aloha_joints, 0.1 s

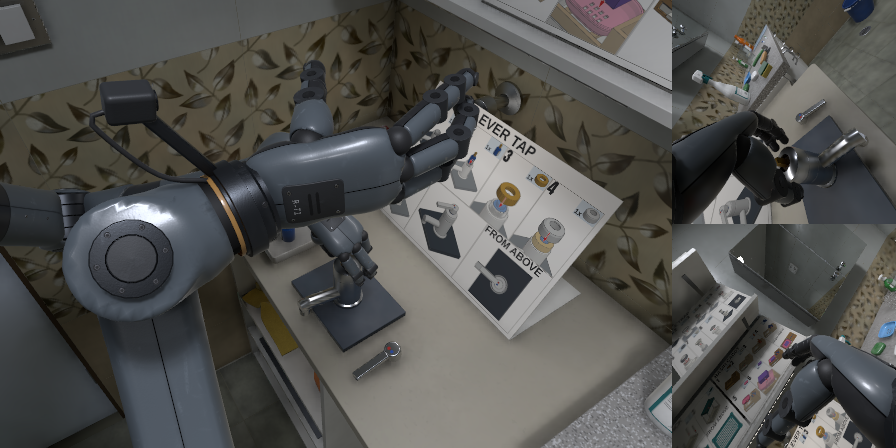R joints 50 14 -39 125 -17 -77 138, 536 75 580, 57 82 7, 82 -57 2, 96, tips 17 -13 122, 29 106 124, 6 107 125, -18 107 121. L joints 9 39 -6 110 57 -71 -47, 571 286 113, 27 13 -95, -47 88 -2, 60, tips 17 -9 124, 27 -86 125, 6 -85 125, -13 -41 67. Torso joints 699. Camera 409 -247 780, 18 67 -72, 96 -26 0
[0.150, 0.682, -0.098, 1.914, 0.990, -1.233, -0.828, 0.63, 0.017, -0.009, 0.124, 0.027, -0.086, 0.125, 0.006, -0.085, 0.125, -0.013, -0.041, 0.067, 0.866, 0.244, -0.685, 2.180, -0.290, -1.337, 2.402, 1.00, 0.017, -0.013, 0.122, 0.029, 0.106, 0.124, 0.006, 0.107, 0.125, -0.018, 0.107, 0.121, 0.699]

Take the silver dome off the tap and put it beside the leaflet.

[0.142, 0.680, -0.101, 1.912, 0.985, -1.224, -0.834, 0.55, 0.017, -0.012, 0.124, 0.027, -0.082, 0.125, 0.006, -0.080, 0.125, -0.013, -0.041, 0.067, 0.866, 0.245, -0.685, 2.180, -0.290, -1.337, 2.402, 1.00, 0.017, -0.013, 0.122, 0.029, 0.106, 0.124, 0.006, 0.107, 0.125, -0.018, 0.107, 0.121, 0.698]
